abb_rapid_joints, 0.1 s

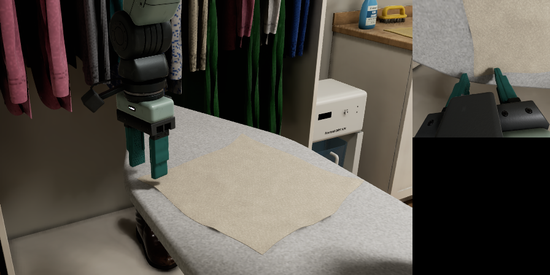R joints 14 64 -10 84 17 33 86, 516 -220 912, 0 0 -100, -88 48 0, 51. Camera 216 426 1272, 26 -88 -40, -96 -29 0
MoveAbsJ [13.6,64.5,-10.3,83.9,17.3,33.0,86.2], vmax, fine, tool0;
g_MoveTo 51.2;

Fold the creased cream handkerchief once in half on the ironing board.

MoveAbsJ [13.8,66.4,-10.0,82.9,17.6,32.1,86.1], vmax, fine, tool0;
g_MoveTo 44.0;
